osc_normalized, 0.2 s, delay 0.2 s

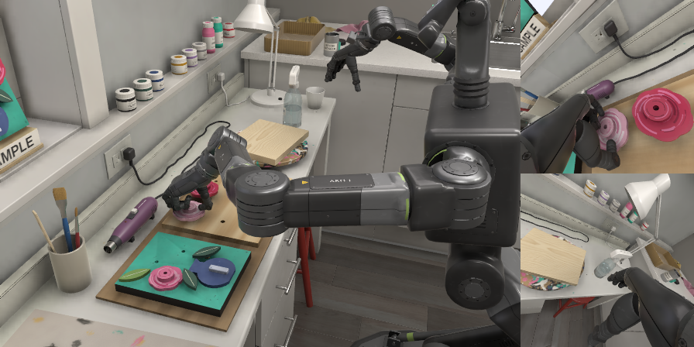R 390 -447 984, 0 1 -100, 88 -48 0, 96, tips 15 -12 123, 21 106 124, 4 106 125, -13 107 122, -28 104 102. L 648 99 796, -1 0 -100, -96 -30 1, 30, tips 16 -16 107, 16 -78 107, 6 -43 74, -10 -40 66, -22 -39 59. Base. Camera 129 1005 1500, 30 -81 -50, -94 -34 1

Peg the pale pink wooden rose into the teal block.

[0.000, 0.000, 0.000, 0.000, 0.000, 0.000, -1.00, 0.000, 0.000, 0.000, 0.000, 0.000, 0.000, 0.000, 0.000, 0.000, 0.000, 0.000, 0.000, 0.000, 0.000, 0.000, 0.000, 0.000, 0.000, 0.000, 0.000, 0.000, 0.55, 0.000, 0.000, 0.000, -0.005, 0.006, 0.000, 0.000, 0.000, 0.000, 0.000, 0.000, 0.000, 0.000, 0.000, 0.000, 0.000, 0.000, 0.000]
